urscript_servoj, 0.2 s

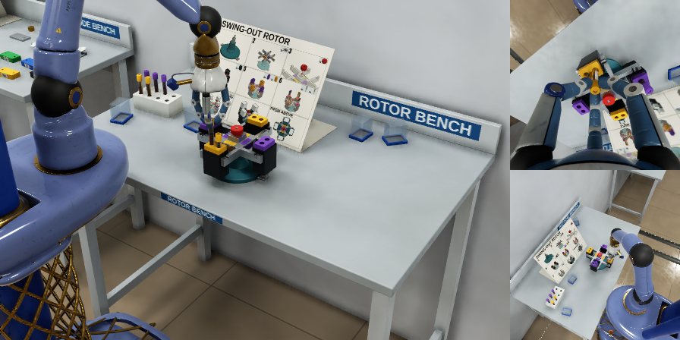R joints -11 15 -57 124 17 48 -84, 330 -222 184, 0 0 -100, 88 48 0, 11, tips 0 -13 146, 12 7 146, -12 7 146. Torso joints 594. Base. Camera -783 -1144 943, 69 49 -53, 57 -82 -1
servoj([-0.2000, 0.2635, -0.9866, 2.1701, 0.2934, 0.8421, -1.4708])
rq_move(235)
set_thumb([0.000, -0.013, 0.146])
set_index([0.012, 0.007, 0.146])
set_middle([-0.012, 0.007, 0.146])
set_torso([0.594])
set_base([0.000, 0.000, 0.0000])

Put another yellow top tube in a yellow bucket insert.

servoj([-0.1524, 0.3071, -0.9440, 2.1967, 0.3521, 0.7865, -1.5239])
rq_move(255)
set_thumb([0.000, -0.005, 0.143])
set_index([0.001, 0.002, 0.140])
set_middle([-0.001, 0.001, 0.140])
set_base([0.000, 0.000, -0.0001])
